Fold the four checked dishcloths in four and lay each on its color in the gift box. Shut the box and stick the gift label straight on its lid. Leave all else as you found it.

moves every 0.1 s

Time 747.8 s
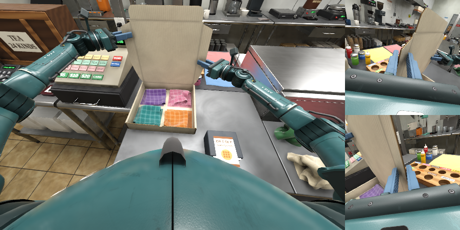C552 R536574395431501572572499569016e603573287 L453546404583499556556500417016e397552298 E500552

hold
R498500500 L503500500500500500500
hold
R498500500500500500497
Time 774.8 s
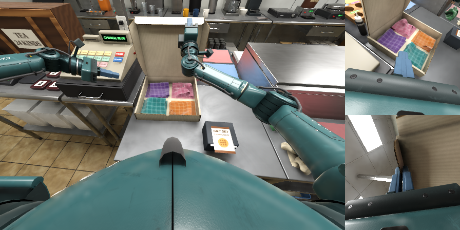C552 R519535403504460592503592540004e575565307 L439577368580550533538500408000e378529280 E500552

R500500514 L500500514 B485500500
R500499513 L500499513 B486500500
R500500511 L500500512 B488500501
R500500510 L500501511 B490500501
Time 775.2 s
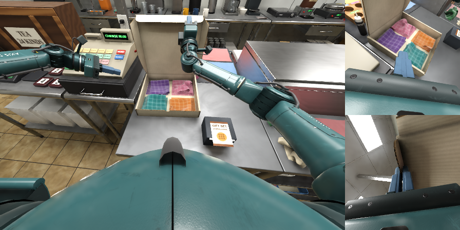C552 R519535409504460591503592540004e572562308 L439577374580550533538500408000e381529285 E500552

R500500509 L500500509 B491500500
R500499506 L500500506 B493500499
R501499503 L500500504 B496500500
R500500502 B498500500
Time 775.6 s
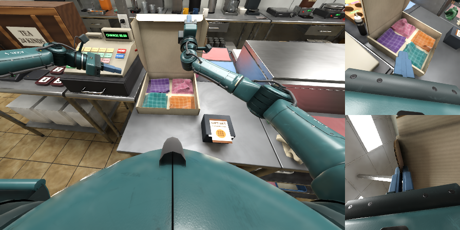C552 R519535412504460592503592540004e570561309 L439577377580550533538500408000e383530287 E500552

hold
hold
R500501490499500500500 L500498500495496499540
R500504481497500500500 L501497500490491497540
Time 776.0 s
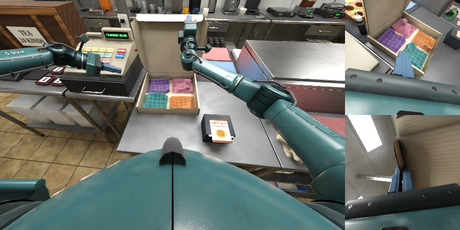C552 R519535410504461592502592539004e571562308 L439577377580550533540497409000e383529287 E500552

R500504477497500501500 L502496500489489497540
R499503478497500501500 L501496500489489497540
R499505478498500500500 L501497500489490497533
R498506477498500500500 L501497501489490497500
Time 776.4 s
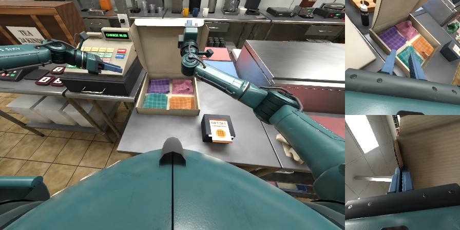C552 R518537402504466594502594534004e576565306 L439575377577552537553482417030e382526286 E500552

R499507477498500500500 L501497501489490497500
R499508477498500500497e511505494 L501498500488489497500e499496498
R499509477 L501498500488489497500
R498509478498500500500 L501498500489490497500e499498498
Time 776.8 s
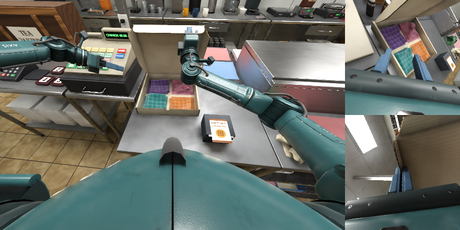C552 R518540390504469595502595531002e581568303 L440574377573556540565463433049e382523285 E500552

R498510479498499500508 L501497500489490497500
R498511481498499500500 L500497500489490497500
R499508488 L501498500494494498500
L501500500498498499500
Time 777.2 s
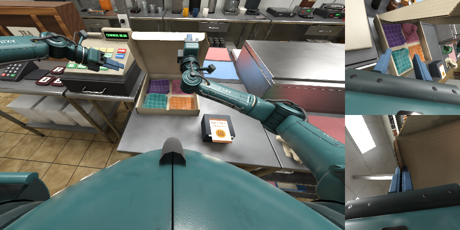C552 R517544382504471596502596529003e583571301 L440573377570559541571453448049e383521285 E500552

hold
hold
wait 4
L500501501
hold
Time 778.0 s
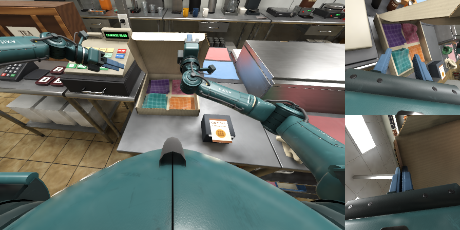C552 R517544382504471596502596529003e583571301 L440573377570559541571452448049e383521285 E500552

L500500501
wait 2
R500506495499500500500 L500499501497497499500e499503500
R500511488498500500500 L500499501494494498500
R500513486497500500500 L500499500492493498500e500498499
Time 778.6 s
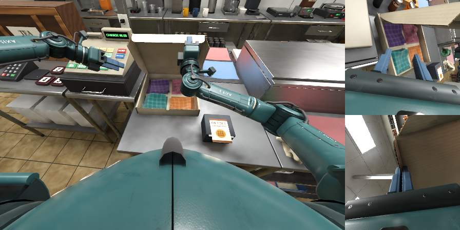C552 R517545379504471596502596529003e584573300 L440573378569559542572449453049e383522285 E500552

R500513487 L501498500492493498500
R500513487497500500500 L502499500492493498500e501498501
R501514486 L501499501492493498500
R501517485496500500500 L501498500491492498500
